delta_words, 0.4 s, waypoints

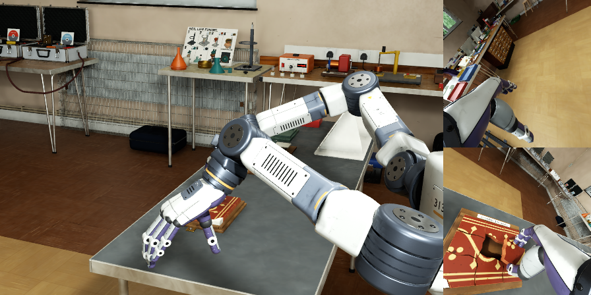R 0 615 1542, 1 100 2, -72 0 69, 43, tips 15 17 124, 24 76 125, 7 76 125, -10 42 56, -22 42 51. L -60 470 871, 0 100 0, 96 0 27, 96, tips 15 12 123, 21 -106 124, 4 -106 125, -13 -107 122, -28 -104 102. Base. Camera 688, 0 30 95, 100 -2 0

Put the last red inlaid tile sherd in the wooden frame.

R left 33 down 13 near 33 ccw 1 close 15t501521496i499488498m500490497r500500500l500500500 L right 0 tipaway 0 B500500500
